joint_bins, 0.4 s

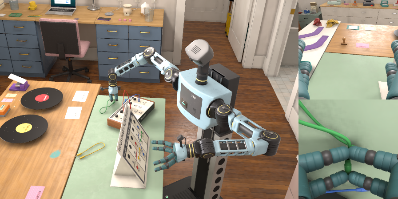R joints 33 99 -67 78 107 -58 83, 299 -648 31, 0 0 -100, -31 -95 0, 0, tips 19 -5 109, 19 7 109, -19 7 108, -19 -8 109. L joints 72 99 -65 119 -60 15 -114, 544 328 391, 88 -45 -15, -45 -89 0, 112, tips 19 66 131, 19 -66 131, -19 -66 131, -19 66 131. Torso joints 692. Base. Camera 1134 1234 1374, -43 -72 -54, -86 50 2

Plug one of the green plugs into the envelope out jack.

143 140 113 155 121 133 179 0 128 128 128 128 128 128 128 128 128 128 128 128 128 128 126 128 129 127 126 255 128 128 128 128 128 128 128 128 128 128 128 128 130 128 128 128
